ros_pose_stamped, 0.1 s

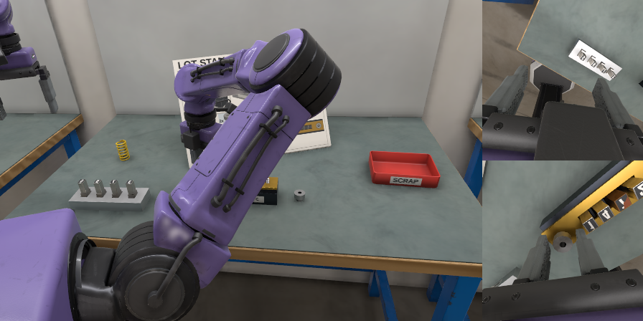R 464 -362 72, -2 1 -100, -78 -62 1, 38. L 557 -6 249, 0 0 -100, 0 -100 0, 94. Camera -242 -290 519, 84 -19 -52, -25 -97 -5
right_pose: {position: {x: 0.4636, y: -0.3624, z: 0.0720}, orientation: {x: -0.901, y: 0.434, z: 0.012, w: 0.001}}
right_gripper: {position: 0.0377}
left_pose: {position: {x: 0.5567, y: -0.0059, z: 0.2489}, orientation: {x: 1.000, y: 0.000, z: 0.000, w: 0.000}}
left_gripper: {position: 0.0940}

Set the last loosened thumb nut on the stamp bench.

right_pose: {position: {x: 0.4636, y: -0.3625, z: 0.0718}, orientation: {x: -0.809, y: 0.587, z: 0.008, w: 0.001}}
left_pose: {position: {x: 0.5566, y: -0.0058, z: 0.2490}, orientation: {x: 1.000, y: 0.000, z: 0.000, w: 0.000}}
